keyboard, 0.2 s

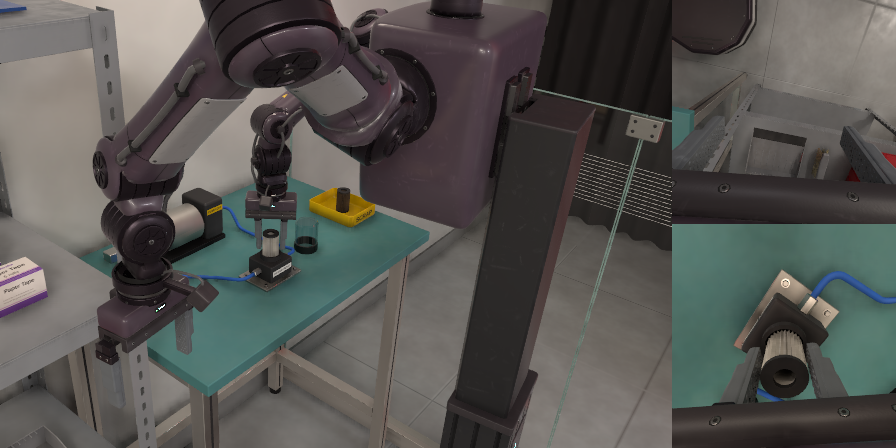R -103 745 1276, 0 100 0, -100 0 -4, 42. L -203 574 646, 0 100 0, -50 0 -87, 110. Base. Camera 831, 3 47 88, 100 -6 0

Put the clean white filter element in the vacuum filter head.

R> r12 z33
